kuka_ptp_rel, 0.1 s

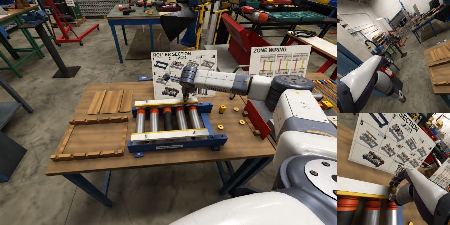R joints 71 57 -83 92 42 -75 85, 621 -395 134, 1 1 -100, 75 -67 0, 22, tips 14 28 124, 24 64 125, 6 66 125, -10 43 56, -22 41 51. L joints 101 98 -62 129 81 -69 35, 442 396 484, 42 0 -91, -91 0 -42, 96, tips 15 12 123, 21 -106 124, 4 -106 125, -13 -107 122, -28 -104 102. Torso joints 791. Base. Camera 122 -36 653, 61 -31 -72, -45 -89 0

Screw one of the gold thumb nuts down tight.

R: PTP_REL {A1 1.22, A2 -3.32, A3 -0.49, A4 -3.62, A5 1.22, A6 -6.60, A7 7.67}
R: GRIP(6.6)
R: SET_thumb({thumb_x 0.8, thumb_y 2.0, thumb_z -1.0})
R: SET_index({index_x 0.5, index_y -1.0, index_z -0.8})
R: SET_middle({middle_x -0.6, middle_y -1.4, middle_z -0.9})
L: PTP_REL {A1 0.20, A2 -0.29, A3 0.32, A4 -0.29, A5 0.25, A6 -0.48, A7 -0.13}
SET_torso({t1 -2.7})
